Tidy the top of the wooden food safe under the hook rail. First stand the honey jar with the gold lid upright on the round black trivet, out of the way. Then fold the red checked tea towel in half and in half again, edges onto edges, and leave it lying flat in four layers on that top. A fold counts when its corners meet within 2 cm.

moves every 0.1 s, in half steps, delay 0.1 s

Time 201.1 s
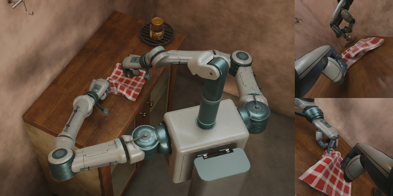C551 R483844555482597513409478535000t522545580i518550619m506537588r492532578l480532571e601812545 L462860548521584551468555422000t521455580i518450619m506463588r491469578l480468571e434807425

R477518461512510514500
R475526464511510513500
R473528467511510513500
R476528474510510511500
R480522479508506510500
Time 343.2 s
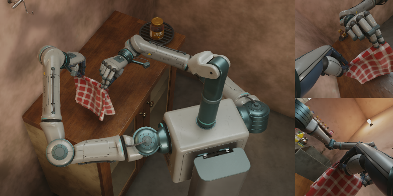C551 R464809512451562439468422446000t516543622i522556621m507553625r492529564l483531556e573819537 L437809527502600503449503414000t518457622i523443622m506449623r492471564l483469556e433800431

R494500487492500505500 L493500489
hold
L500500500
hold
L500500500499500502500
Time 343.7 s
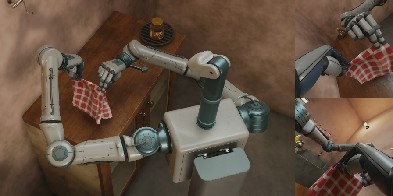C551 R462809509449557435471418451000t516543622i522556621m507553625r492529564l483531556e572822536 L436809524500600500449500414000t518457622i523443622m506449623r492471564l483469556e433801430

hold
hold
hold
hold
hold
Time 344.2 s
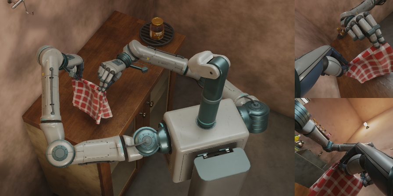C551 R462809509449557435471418451000t516543622i522556621m507553625r492529564l483531556e572822536 L436809524500600500449500414000t518457622i523443622m506449623r492471564l483469556e433800430

hold
hold
hold
hold
hold
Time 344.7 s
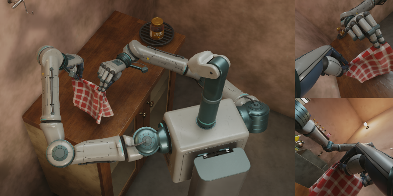C551 R462809509449557435471418451000t516543622i522556621m507553625r492529564l483531556e572822536 L436809524500600500449500414000t518457622i523443622m506449623r492471564l483469556e433800430

hold
hold
hold
hold
hold
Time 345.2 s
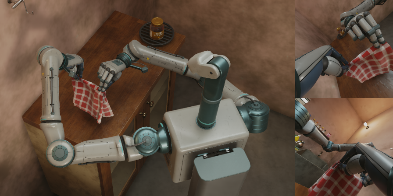C551 R462809509449557435471418451000t516543622i522556621m507553625r492529564l483531556e572822536 L436809524500600500449500414000t518457622i523443622m506449623r492471564l483469556e433800430

hold
hold
hold
hold
hold
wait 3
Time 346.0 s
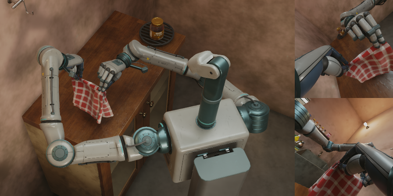C551 R462809509449557435471418451000t516543622i522556621m507553625r492529564l483531556e572822536 L436809524500600500449500414000t518457622i523443622m506449623r492471564l483469556e433800430

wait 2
R502508501 L500504500
R501516503 L502510501
R502522504 L502514504
R502522504 L501514505
R503524507497500501500 L503516507
R505522508e502520497 L505514508
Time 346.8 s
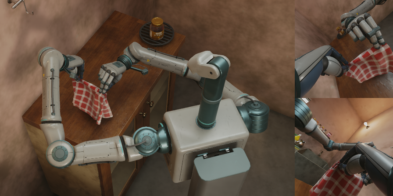C551 R463813509449557435471418451000t516543622i522556621m507553625r492529564l483531556e572824535 L436811525500600500449500414000t518457622i523443622m506449623r492471564l483469556e433801430

R505520510 L505514508
R504518512 L505512510
R506514513 L507508511
R508510514497500501500 L508506514
R509504517 L509504517
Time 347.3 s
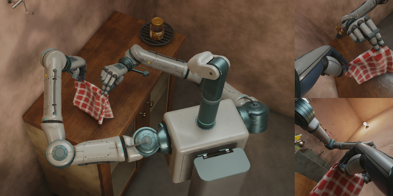C551 R464819512449556435471417452000t516543622i522556621m507553625r492529564l483531556e573827535 L437815527500600500449500414000t518457622i523443622m506449623r492471564l483469556e433801431

R511502521499500502500 L510502522
R513502524499500502500 L511502525
R514504527497500501500 L512500526
R514504527497500501500 L515500525
R513502524497500501500 L513502524
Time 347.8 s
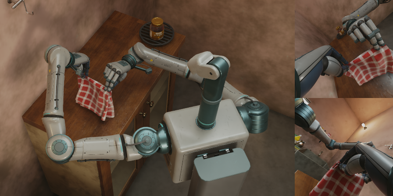C551 R467820518448554434472416454000t516543622i522556621m507553625r492529564l483531556e575828536 L440816533500600500448500414000t518457622i523443622m506449623r492471564l483469556e432800435

R512502523 L512502523
R511504521 L510500522
R511504521 L510500522
R509504520 L509502520
R509502517 L510502518
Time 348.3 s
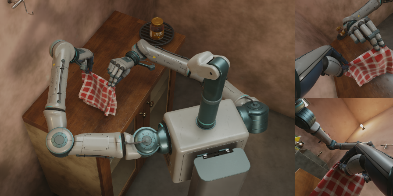C551 R470820525448553433472415455000t516543622i522556621m507553625r492529564l483531556e576827536 L444816540500600500449500414000t518457622i523443622m506449623r492471564l483469556e432797440

R508502514 L508500514
R508502514 L506498513
R506502513 L506498513
hold
hold
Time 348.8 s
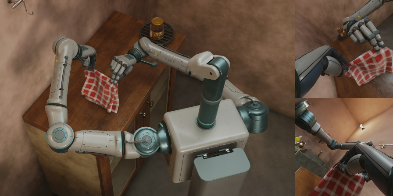C551 R472821529448553433472415455000t516543622i522556621m507553625r492529564l483531556e577826537 L446816544499600500449500414000t518457622i523443622m506449623r492471564l483469556e432796444

R501500498
hold
L500500500
hold
hold
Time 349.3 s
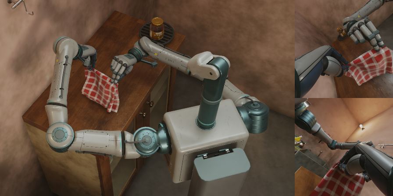C551 R473821529448553433472415455000t516543622i522556621m507553625r492529564l483531556e577826537 L446816544499600500449500414000t518457622i523443622m506449623r492471564l483469556e432796444

hold
hold
hold
hold
hold
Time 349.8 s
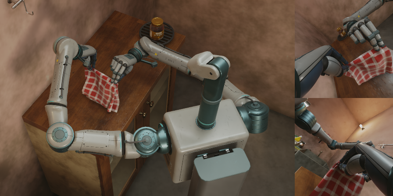C551 R473821529448553433472415455000t516543622i522556621m507553625r492529564l483531556e577826537 L446816544499600500449500414000t518457622i523443622m506449623r492471564l483469556e432796444

hold
hold
hold
hold
hold
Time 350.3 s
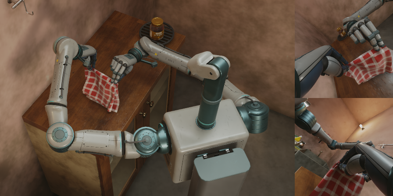C551 R473821529448553433472415455000t516543622i522556621m507553625r492529564l483531556e577826537 L446816544499600500449500414000t518457622i523443622m506449623r492471564l483469556e432796444

hold
hold
hold
hold
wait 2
R502500501499500502500 L500502500
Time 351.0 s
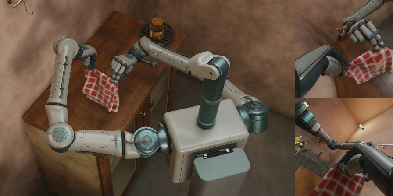C551 R473821529448553433472415455000t516543622i522556621m507553625r492529564l483531556e577826537 L446816544499600500449500414000t518457622i523443622m506449623r492471564l483469556e432796444

L502504501
R503498502497498501500 L501506503
R503498502497498501500 L501508503
R502498501497500501500 L502510501
R503498499497500501500 L502508501
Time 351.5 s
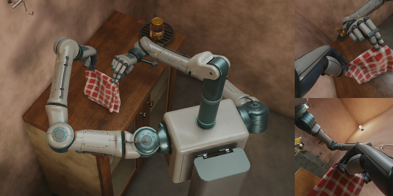C551 R473821529448551432473414456000t516543622i522556621m507553625r492529564l483531556e577827537 L446818544500600500449500414000t518457622i523443622m506449623r492471564l483469556e432796444

R504496500 L502506501
R503498502499500502500 L503506502500498500500
hold
hold
hold
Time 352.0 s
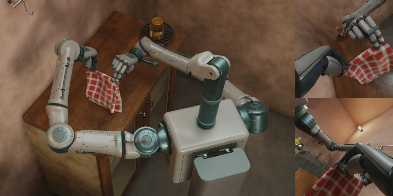C551 R474820530447550431474414457000t516543622i522556621m507553625r492529564l483531556e577827537 L447819545500600500449500414000t518457622i523443622m506449623r492471564l483469556e432797443

hold
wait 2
R500500500497500501500 L500500500505500496500
R500500500495500504500 L498500499510500495500
R502500501495500504500 L499500497513500494500
R502500501493500503500 L499500497514500492500
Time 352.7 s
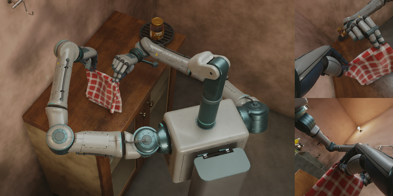C551 R474820530446548430475412459000t516543622i522556621m507553625r492529564l483531556e577828536 L447819545502600504449504414000t518457622i523443622m506449623r492471564l483469556e432797442

R501500503493500503500 L499498497516500489500
R501500503492500505500 L498498499518498490500
R502500501492500505500 L497500498520498491500
R502502501492500505500 L498500496521500489500
R501500503492500505500 L498498496522500487500
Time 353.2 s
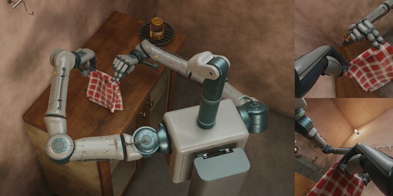C551 R474820530445541427479409465000t516543622i522556621m507553625r492529564l483531556e577831535 L447819545511597521451524416000t518457622i523443622m506449623r492471564l483469556e432802432

R501500503492500505500 L499500497522498487500
R501502503491500507500 L498502499522498487500
R502502501490500505500 L499500497523500486500
R502500501490500505500 L499500497523500486500
R501500503491500507500 L499500497523500488500
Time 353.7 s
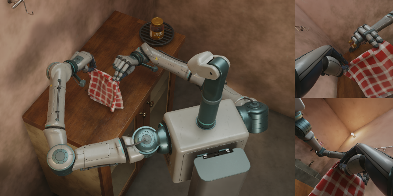C551 R474820531443533425483406472000t516543622i522556621m507553625r492529564l483531556e576833534 L447818545521590539456544422000t518457622i523443622m506449623r492471564l483469556e434805426

R501500503492500505500 L498502499523498488500e507504476
R501500503492500505500e493514489 L498502499522498487500
R502502501492500505500 L499502497520498486500
R502504501491500504500 L498500499522500487500
R501500503492500505500 L498500499521500489500
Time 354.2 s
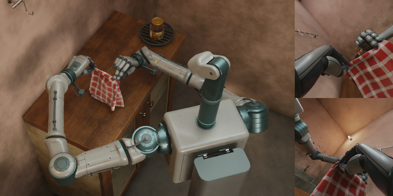C551 R475820531441524423488403479000t516543622i522556621m507553625r492529564l483531556e575836531 L447818545531576557463565433000t518457622i523443622m506449623r492471564l483469556e436808419

R501500503492500505500 L498502499518498490500
R502500501492500505500 L501502498517500491500
R502500501493500503500 L501502498515500490500
R500500500495500504500 L498502499514500492500
R500502500495500504500 L500500500511500493500
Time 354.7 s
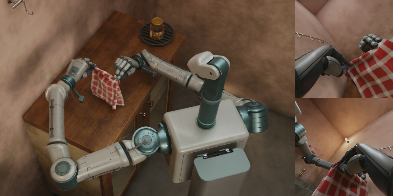C551 R475819532440516421492401486000t516543622i522556621m507553625r492529564l483531556e574838530 L447818545537563569470578445000t518457622i523443622m506449623r492471564l483469556e437811417

L500500500507500497500
L500500500503500499500
hold
hold
hold
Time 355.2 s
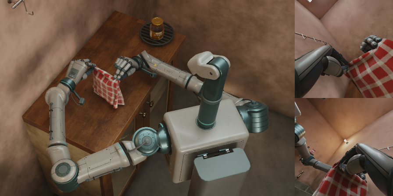C551 R475820532440513421494401488000t516543622i523556621m507553625r492529564l483531556e573839529 L447818545539558572473582449000t518457622i523443622m506449623r492471564l483469556e438813417

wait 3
R499492497 L499492497
R499484495 L498486496
R496480491 L495482492
R495482490 L495482490
R494488487 L494488487
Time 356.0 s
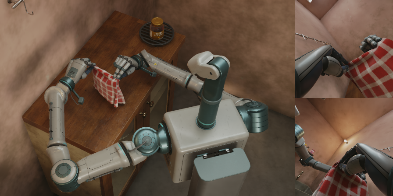C551 R474817531440513421494401488000t516543622i523556621m507553625r492529564l483531556e574838530 L447815544539558572473582449000t518457622i523443622m506449623r492471564l483469556e438813416

R492494486 L493494484
R491498483 L492498481e507498485
R489498479 L491500480
R490498478 L489500479
R488498477 L487498478
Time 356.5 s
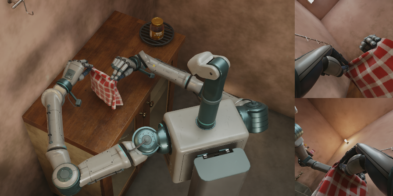C551 R472815526440513421494401488000t516543622i523556621m507553625r492529564l483531556e574839529 L445814540538558572473582449000t518457622i523443622m506449623r492471564l483469556e439813412

R487500476 L487500476
R488502474 L488500474
R488500474 L487500476
R488500477 L488500477
R489500479 L489500479
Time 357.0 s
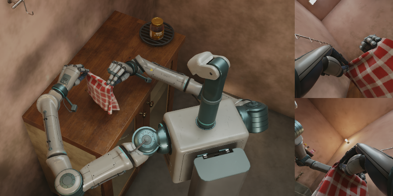C551 R469815520440513421494401488000t516543622i523556621m507553625r492529564l483531556e573841528 L441813533538558572473582449000t518457622i523443622m506449623r492471564l483469556e442815408

R492502481 L490502482
R496506491 L495506490
R498512499 L498508499
R501516505 L502512504
R503518507 L503514507
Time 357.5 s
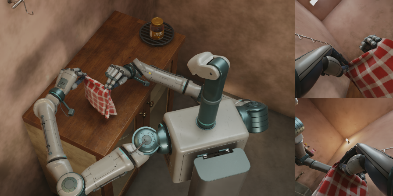C551 R467816516440513421494401488000t516543622i523556621m507553625r492529564l483531556e572842527 L439815529539558572473582449000t518457622i523443622m506449623r492471564l483469556e444815406

R503518507 L503512507
R503516507 L505510508
R505512510 L505510510
R506510513 L506508513
R509506517 L507504516
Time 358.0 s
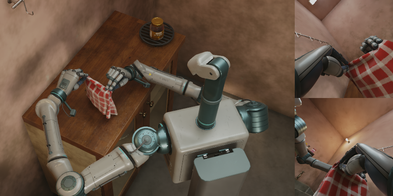C551 R468820518440513421494401488000t516543622i523556621m507553625r492529564l483531556e572842526 L440818531539558572473582449000t518457622i523443622m506449623r492471564l483469556e443816407

R510504518 L509504520
R513504522 L510504522
R512504523 L512504523
R510504522 L511504521
R509504520 L511504521
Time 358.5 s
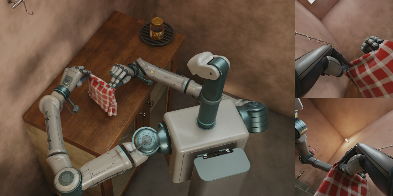C551 R471822523440513421494401488000t516543622i523556621m507553625r492529564l483531556e573841527 L443819537539558572473582449000t518457622i523443622m506449623r492471564l483469556e441815410

R509506517 L510504518
R510506515 L509504517
R510504515 L507504516
R508506514 L506506513
R506506513 L505506510
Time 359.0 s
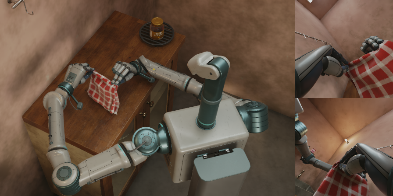C551 R473823528440513421494401488000t516543622i523556621m507553625r492529564l483531556e573840528 L446820542539558572473582449000t518457622i523443622m506449623r492471564l483469556e439814414

R504504509 L505504510
R503502507
hold
hold
hold
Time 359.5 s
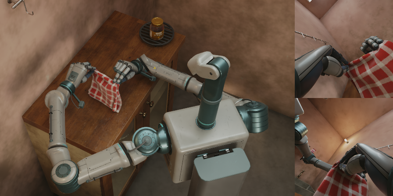C551 R474824531440513421494401488000t516543622i523556621m507553625r492529564l483531556e573840529 L447821544539558572473582449000t518457622i523443622m506449623r492471564l483469556e438813416

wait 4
R502502504 L501502505
R505504508501500498500 L504506509
R507504511 L506508513
R508506514503500499500 L508508514
R507508516 L508510514
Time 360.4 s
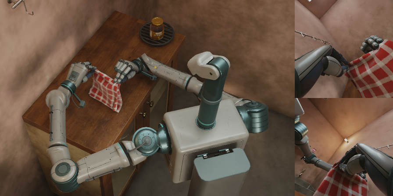C551 R475825532440514421493401487000t516543622i523556621m507553625r492529564l483531556e573839529 L447822546539558572473582449000t518457622i523443622m506449623r492471564l483469556e437813417

R508508514503502499500 L508510514
R509510517 L509510517
R510510518503500499500 L510512518
R510510518504500498500 L510514518
R510510518 L509516517
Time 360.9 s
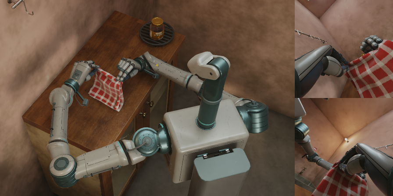C551 R478827537440516422493401485000t516543622i523556621m507553625r492529564l483531556e573837530 L450825550539558572473582449000t518457622i523443622m506449623r492471564l483469556e436812421

R510512518504502498500 L509516517
R509512517504502498500 L509514520499500502500
R510514518507500497500 L509514520496500502500
R510512518509500496500 L510514518495500501500
R510512515509500496500 L510516515496498502500
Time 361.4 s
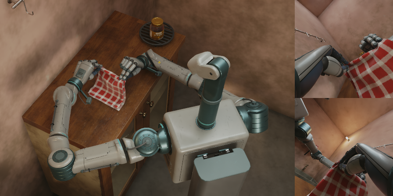C551 R480831541439521423490402481000t516543622i522556621m507553625r492529564l483531556e573835531 L453829555538559571472581448000t518457622i523443622m506449623r492471564l483469556e434809426

R508514514508500495500 L510516515496498502500
R506512513508502495500 L510516515496500502500
R506510513507502497500 L508514514496500502500
R507512511507500497500 L506512513496500502500
R507510509507500497500 L505512510
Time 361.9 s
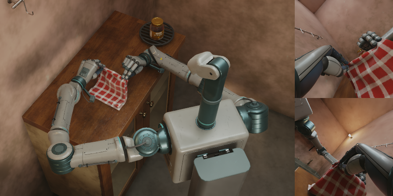C551 R482835546439529426486404474000t516543622i522556621m507553625r492529564l483531556e572832532 L455834559537562569471578445000t518457622i523443622m506449623r492471564l483469556e433807431

R505508510 L505512508497500501500
R505508508504500498500 L505510508497500501500
hold
hold
R500500500 L500500500
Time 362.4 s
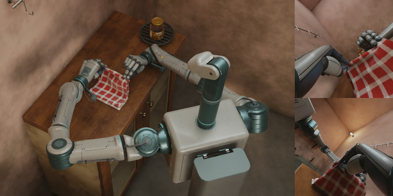C551 R484837548440533427484406470000t516543622i522556621m507553625r492529564l483531556e571830532 L456837561536564568470577443000t518457622i523443622m506449623r492471564l483469556e432805434

hold
hold
R502504504503502499500 L504504505493500503500
R505508508507502497500 L505508510490500505500
R507512511507502497500 L508508514486500508500
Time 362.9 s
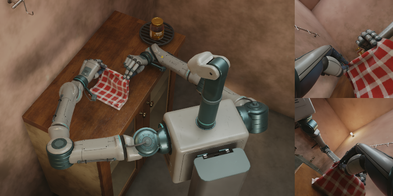C551 R484837548440534428484406469000t516543622i522556621m507553625r492529564l483531556e572830533 L456837562535566566469575442000t518457622i523443622m506449623r492471564l483469556e432805434

R507512511508502498500 L508510514483500509500
R507514511509502496500 L508512514482502510500
R507514511510502495500 L510512515481502512500
R508514514510502495500 L511512516479500511500
R508516514510504495500 L511514516479500511500
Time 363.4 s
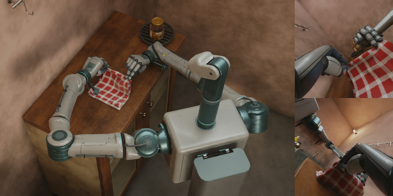C551 R486841551440542432480410462000t516543622i522556621m507553625r492529564l483531556e572829534 L459841565530578555462562431000t518457622i523443622m506449623r492471564l483469556e431800440

R507516511512504496500 L509514517478502513500
R508516510512502496500 L509514517476502513500
R505514510513502494500 L509514517475500515500
R505514510513502494500 L507514516475500515500
R505512510511502493500 L508514514475500515500
